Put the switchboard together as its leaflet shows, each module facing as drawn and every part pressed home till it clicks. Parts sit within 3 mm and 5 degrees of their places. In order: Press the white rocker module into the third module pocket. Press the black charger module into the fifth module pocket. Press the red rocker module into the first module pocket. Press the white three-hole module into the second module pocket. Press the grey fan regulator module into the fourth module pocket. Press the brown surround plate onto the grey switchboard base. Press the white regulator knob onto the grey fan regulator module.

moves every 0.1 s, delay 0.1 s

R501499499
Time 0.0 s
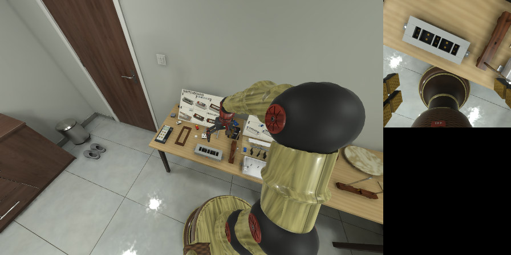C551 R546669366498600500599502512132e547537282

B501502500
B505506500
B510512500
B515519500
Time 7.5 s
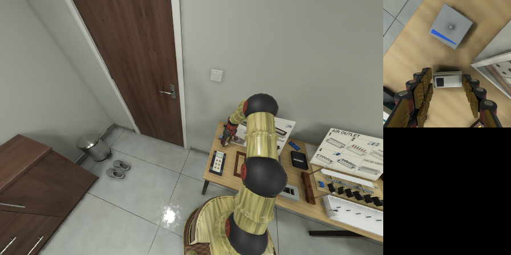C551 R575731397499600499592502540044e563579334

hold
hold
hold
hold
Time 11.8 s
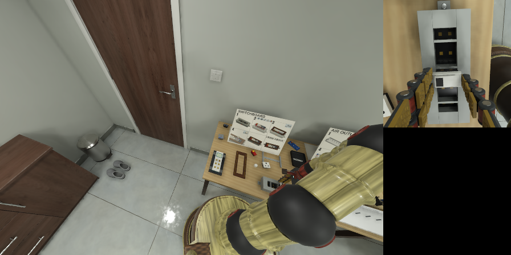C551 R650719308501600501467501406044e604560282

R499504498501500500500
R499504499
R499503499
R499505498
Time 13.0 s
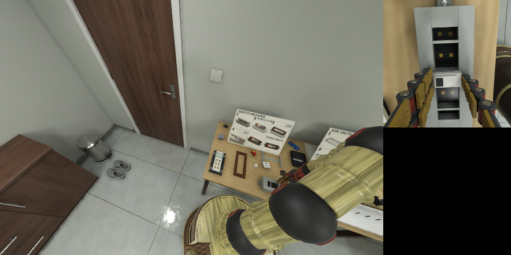C551 R650725308501600502467502406044e608564284

R499506499
R499504499
R499502499
R499501499
R499500499
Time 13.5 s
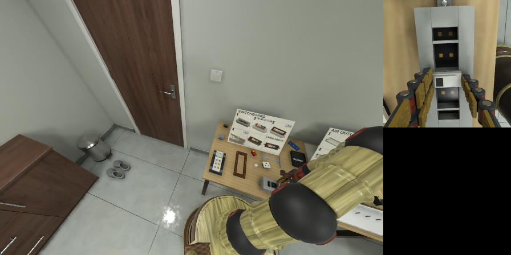C551 R650725308501600502467502406044e608564284

hold
hold
R499499498
R499498498
hold
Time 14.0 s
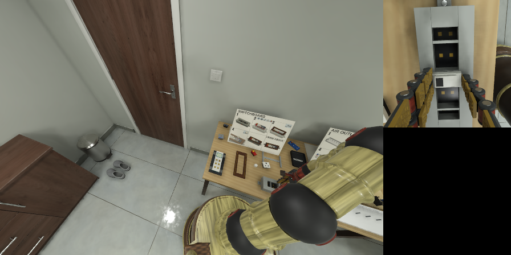C551 R650725308501600502467502406044e607564284

R499499498
hold
hold
R499499498500500500515
R499499498500500500507
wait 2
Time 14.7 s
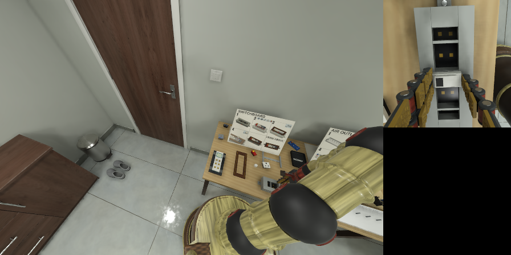C551 R650725307501600502467502406044e607564283

hold
hold
R499498500500500500505
hold
R499499499
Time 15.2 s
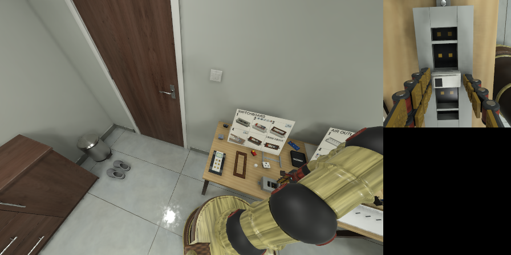C551 R650725308501600502467502406051e607564284

hold
hold
R499498499
R499493499
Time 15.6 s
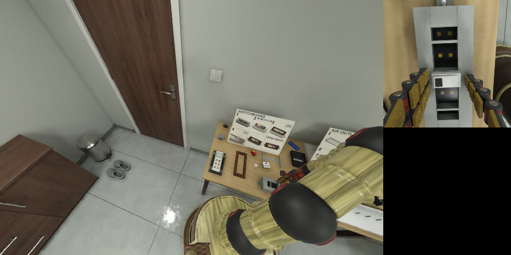C551 R650725307501600502467502406056e607564284

R500484498
R496474502500501500500
R488467509
R477470520500501499489
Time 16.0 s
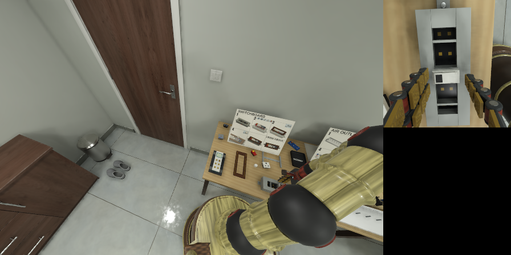C551 R648718308501600502466502406056e600558282

R465479531499501499500
R457489539499501499500
R453495542
R452498541500501500500
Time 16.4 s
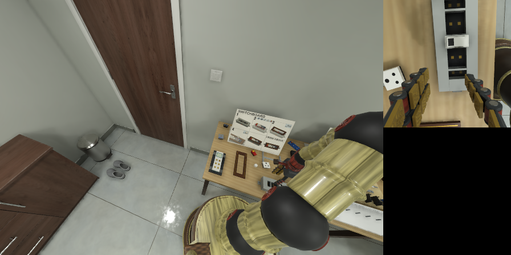C551 R634710322503600500465501406052e589553288

R452497540500501499500
R451497539501501499500
R450498540501501499500
R450499541
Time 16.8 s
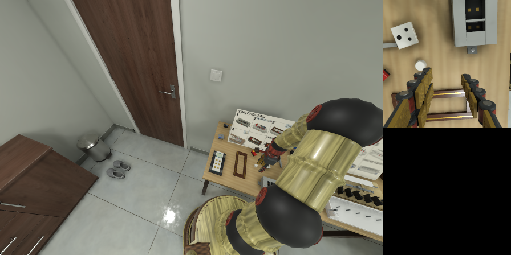C551 R614709339506600499464501407045e577553296

R451499541500501500500
R452498540500501500500
R452497540501501500500
R452498540501501500500
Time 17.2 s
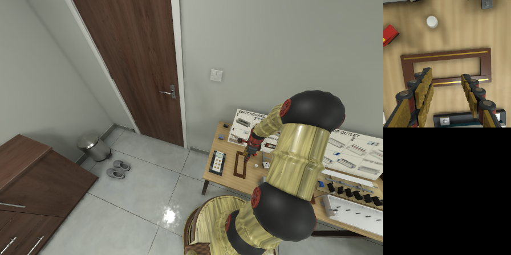C551 R593709357508600498463501407045e566555305

R452498540500501499500
R452498541
R453498542500501500500
R459498546500501500500
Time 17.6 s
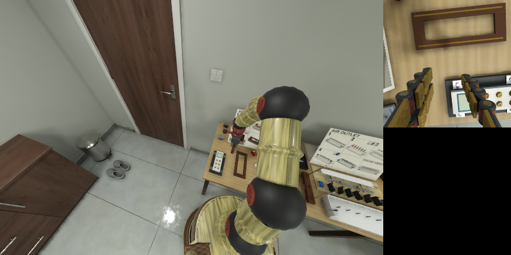C551 R574709374510599497462501408045e556559314

R467498552500501499500
R479499558
R491501561500501499500
R504502561
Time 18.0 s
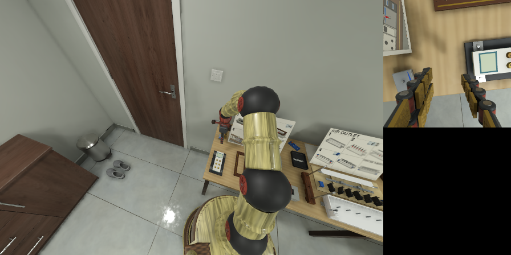C551 R562708394512599496460501408045e551566324

R515501560
R522500558502501501500
R525499557
R525501553501501500500
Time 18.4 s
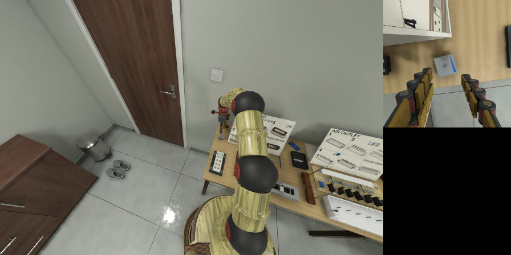C551 R566709419512599495459501409045e553580337

R522503549
R520506541
R520508533502501499500
R518512522
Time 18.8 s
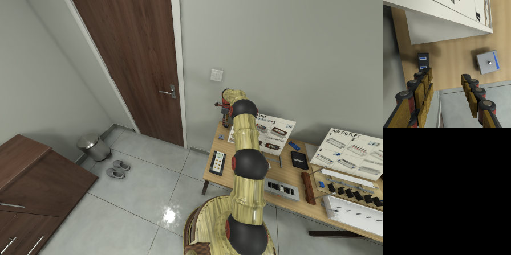C551 R576712442512599495458500409045e559603351

R515515512502501500500
R512515504
R509511500501501500500
R505506499
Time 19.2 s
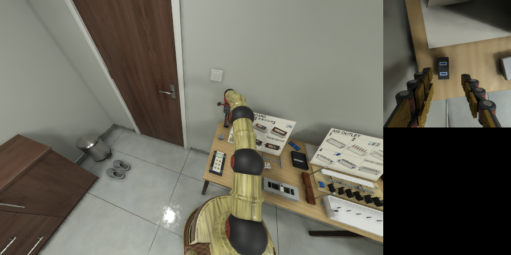C551 R582718447511599496457501410045e562612353

R501502499
hold
hold
hold
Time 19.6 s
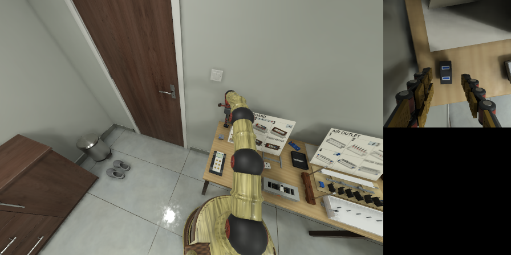C551 R583720447512599496456501410045e562613354

hold
hold
R499497498
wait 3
R500507499
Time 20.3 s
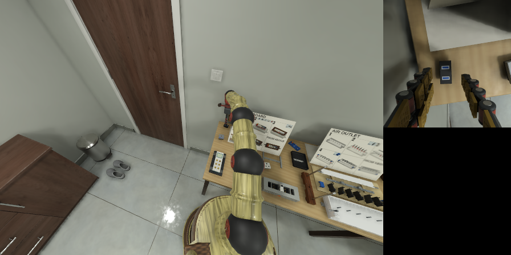C551 R583719447512599496456501410045e562613354

R501516500
R501522499
R501519499501500500474
R500515498
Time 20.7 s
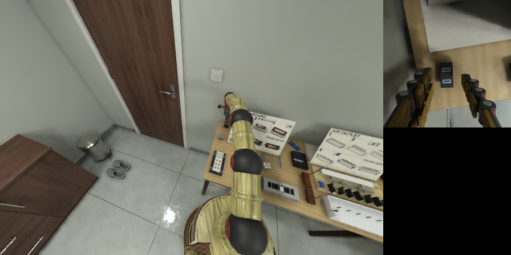C551 R583727448512599496456501410045e562619355

R500509498
R499503498
R499500498
hold
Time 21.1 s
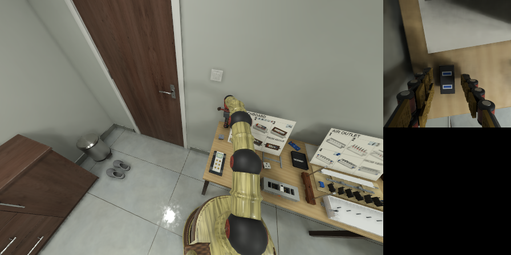C551 R583731447511599496456502410041e563621355

R499498498500500499478
hold
R499498498500500500500
hold
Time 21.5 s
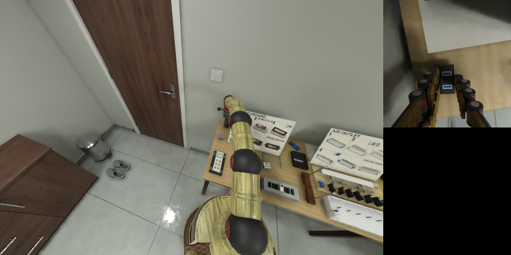C551 R583731447512599496456502410022e562621355

hold
hold
R499491499
R499483498
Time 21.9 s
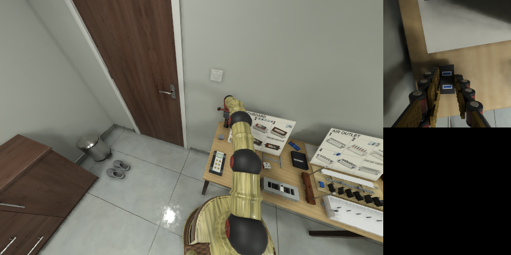C551 R583731447512599496456502410022e562621355

R497475497
R493471492
R485469484
R478470474
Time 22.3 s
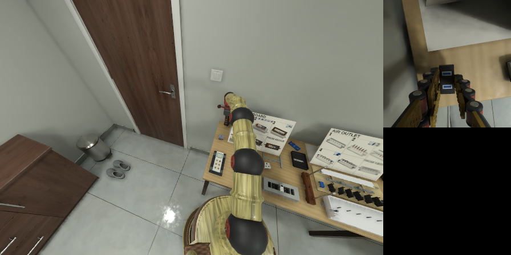C551 R580720444512599497456502410022e560608352

R474476461
R474483450
R475489444
R477492442498499500500
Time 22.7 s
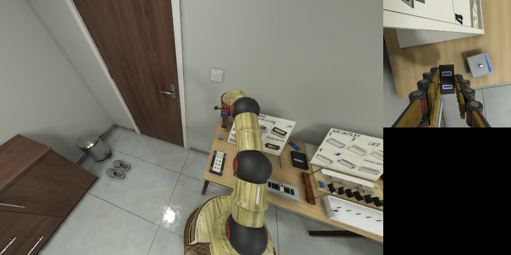C551 R571713429512599498456503410022e556591344

R480494442498495500500
R483495443499491500500
R491495442499487501500
R500495441499484501500
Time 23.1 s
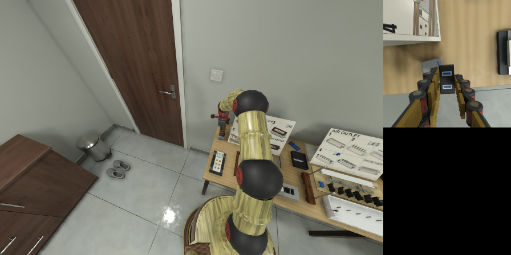C551 R563711405513599499465503406022e552574331

R514496442498483500500
R526497446499483500500
R536498451499483500500
R543498455499483500500
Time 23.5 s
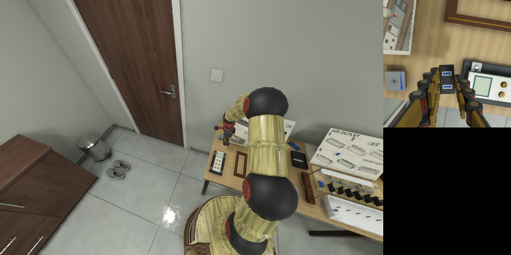C551 R570710382512599502490503401022e554562318

R545499459499484500500
R545499460499484499500
R546499460499483499500
R547500459499483499500
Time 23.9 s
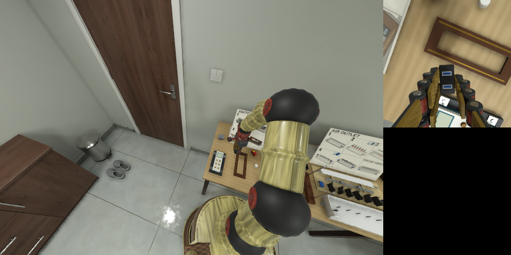C551 R591710363511599504517502402022e565555305

R547499460499483499500
R547498461500483499500
R547498461500483499500
R547499460499483499500
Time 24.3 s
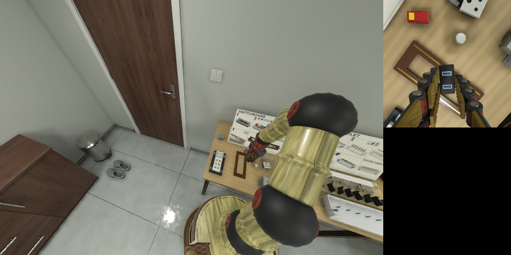C551 R611710346509599508542503409022e576553296

R547499461499483499500
R546499462499483499500
R545499461499484499500
R545499461499484498500
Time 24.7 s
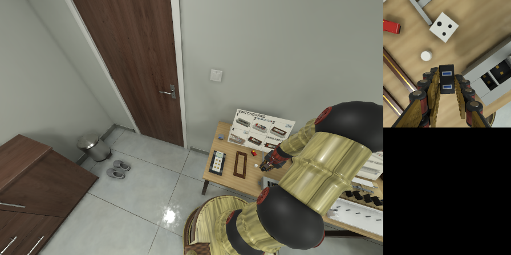C551 R628711332507599509561503421022e584552290

R547499460500483498500
R549498460500483499500
R549499461499483499500
R547501462499483499500
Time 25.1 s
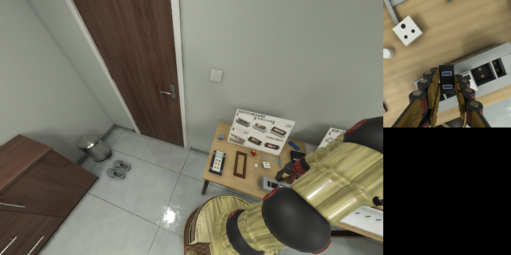C551 R648711316505599512578503438022e595554281

R541504465499483499500
R535505470499484499500
R524510479499485499500
R513514487500488499500
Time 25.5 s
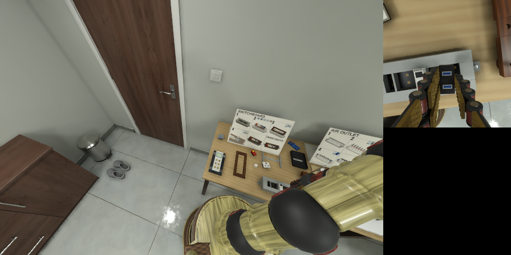C551 R665714302502599512592503461022e607559273

R505515494500493499500
R501510498
R499504500
hold
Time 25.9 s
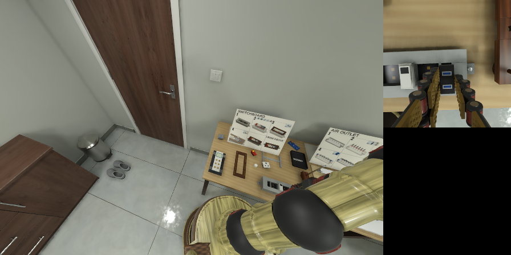C551 R667719301502599512594502467022e610563273

hold
hold
hold
R500500500
R499501501
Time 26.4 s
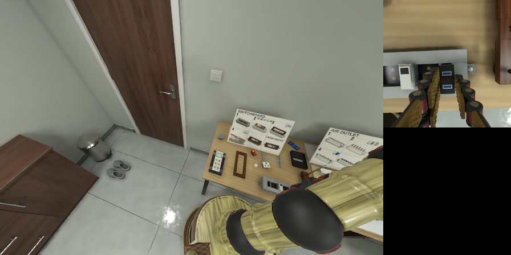C551 R667720301502599512594502467022e611563274

R498502500
R498503500
R499503499
R499503499
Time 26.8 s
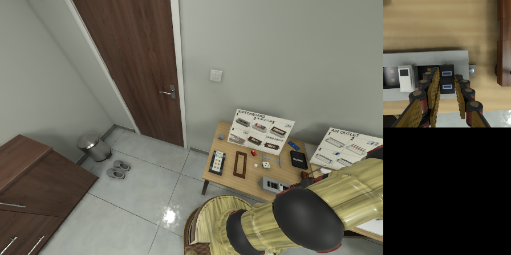C551 R666721301502599512594502467022e612564274

R499503499
R498504499
R498505499
R498505499
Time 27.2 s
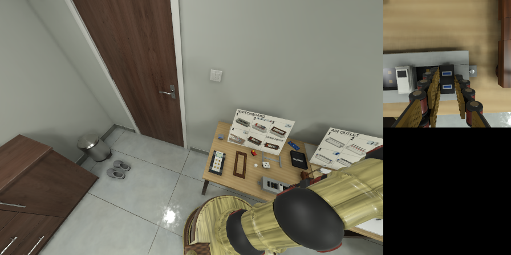C551 R667723301503599512594501467022e613566275

R498505499
R498506498
R498507498
R498507498
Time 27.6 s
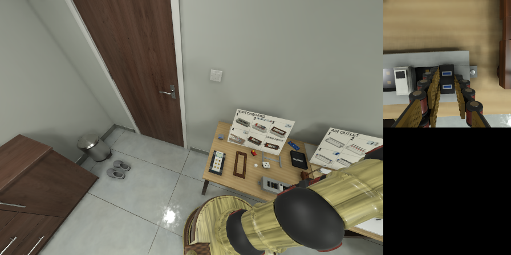C551 R667724301503599513594501467022e614566275

hold
hold
R498502499
R498501499
R498499499
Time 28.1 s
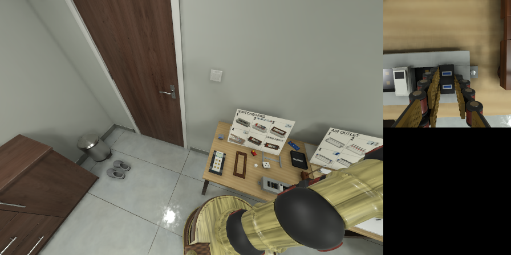C551 R667725301503599512594502467022e614567275

hold
hold
R498498499
hold
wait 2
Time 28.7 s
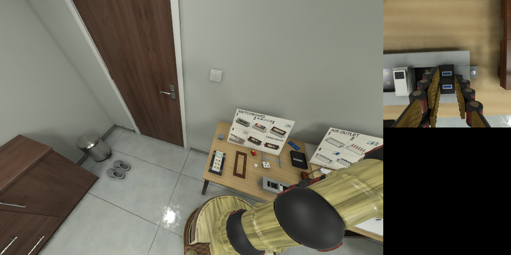C551 R666725301503599512594501467022e613567275

hold
R498499499500500500514
R498499499500500500507
hold
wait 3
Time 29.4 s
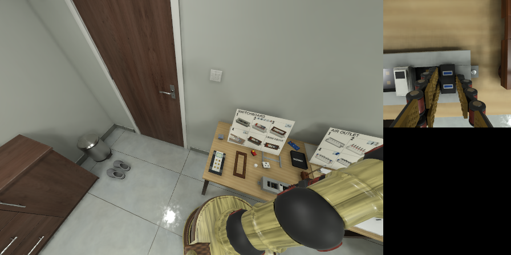C551 R666725301503599512594501467029e613567275

R500499499500500500505
hold
hold
hold
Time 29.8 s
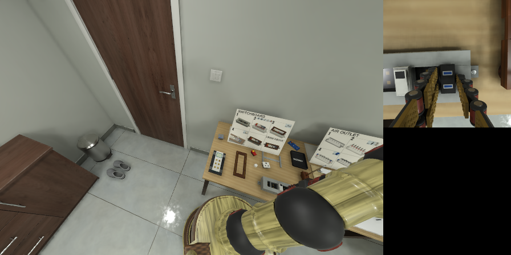C551 R666725301502599512594502467029e614567275

hold
hold
R498494500
R497485502
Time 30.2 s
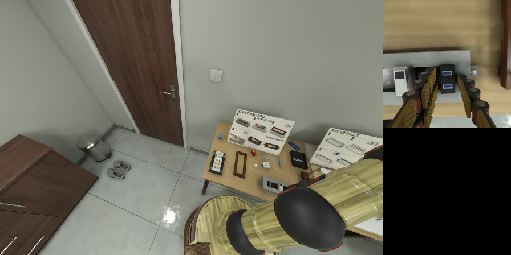C551 R666725301502599512594502467034e613566275

R494479512500503500533
R486481526500508500500
R479487538500513501500
R476491546499515501500
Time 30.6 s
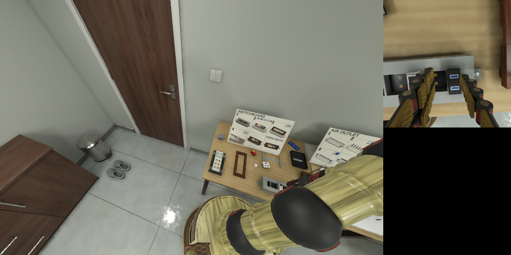C551 R662718309503599511591502460048e607561280

R476494548498516501500
R475496548498517502500
R475495548499517502500
R475495547499517502500
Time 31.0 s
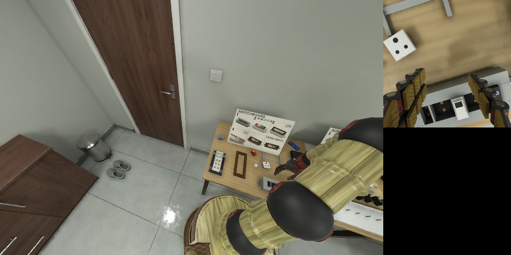C551 R652716329504600507579501439067e601561292

R475494547499517502500
R475495548499517503500
R475496549499517503500
R475496549500517502500
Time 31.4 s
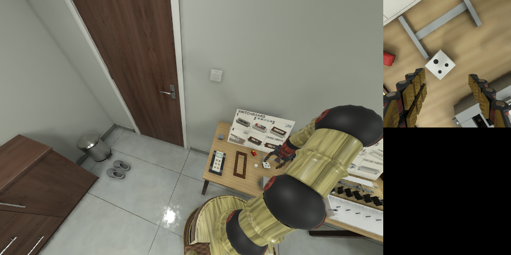C551 R642715350503600503561501421067e595564304

R475497546500517502500
R476499541500517503500
R480502534500516503500
R486506525501514502500
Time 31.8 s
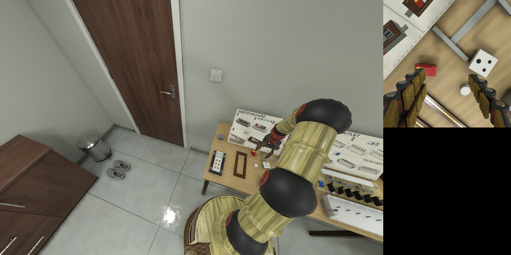C551 R632715369500600501540501408067e591568313

R491509515501510501500
R496509506501505500500
R498507500
hold
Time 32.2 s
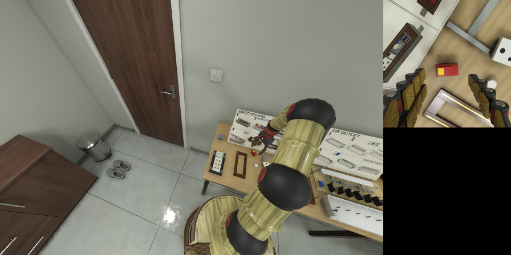C551 R629719374500600501528501404067e591571317

hold
hold
R500507499500499500500
R500516499500498500500
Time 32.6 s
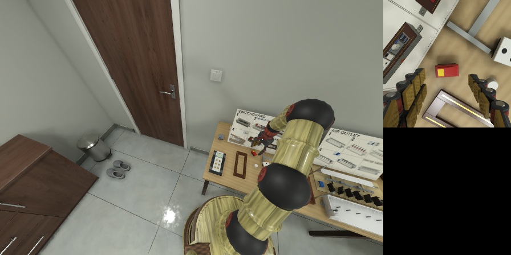C551 R629720374500600501528502404067e591573318

R500520498
R500517499501499500474
R500514498
R499510498
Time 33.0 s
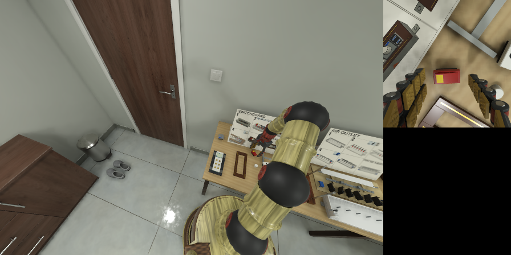C551 R629729374499600501530502405067e594578320

hold
R499500499
hold
R499498499500500500473
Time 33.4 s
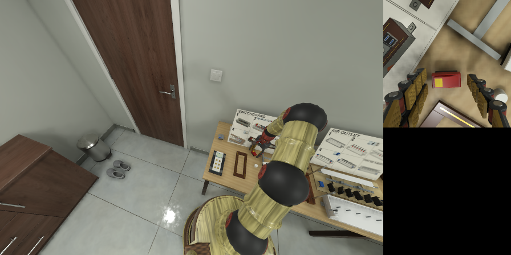C551 R629731374499600502530502405060e594579321

hold
hold
hold
hold
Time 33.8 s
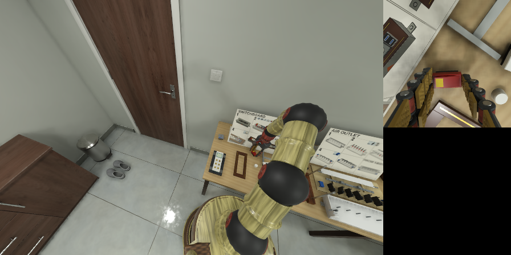C551 R629731374499600502530502405044e594579321

hold
R500489499
R500479498
R500467491500505500500
